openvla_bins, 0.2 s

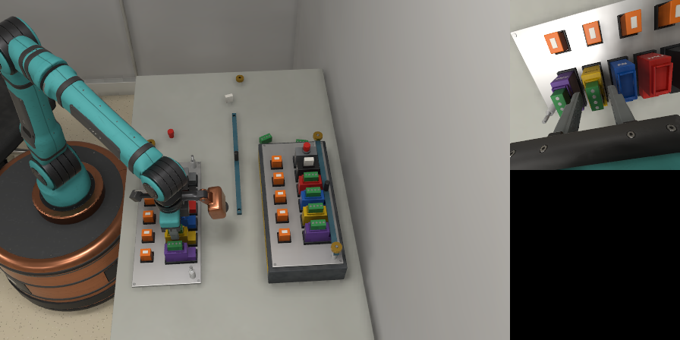R -213 153 1441, -1 59 81, -6 -80 59, 40. Camera 1338, 0 -59 -81

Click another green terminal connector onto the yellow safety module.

128 128 128 128 128 128 120
